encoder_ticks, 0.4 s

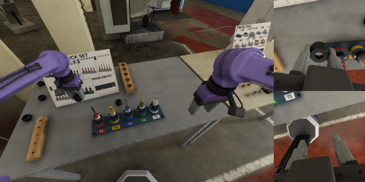R joints 154 68 50 131 -24 -113 82, 356 -247 1104, 1 0 -100, 19 -98 0, 59. L joints 103 66 86 107 -44 -118 80, 481 305 1031, 0 0 -100, -1 -100 0, 40. Torso joints 759. Base. Head 0 49. Camera 129 0 1472, 66 0 -75, 0 -100 0
3800,2824,2615,3536,1775,757,2976,59,3216,2804,3026,3269,1551,709,2958,40,759,0,0,2048,2047,2602

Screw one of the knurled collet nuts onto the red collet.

3797,2826,2614,3539,1769,761,2975,59,3314,2774,3024,3361,1677,644,3124,30,761,0,0,2048,2047,2602
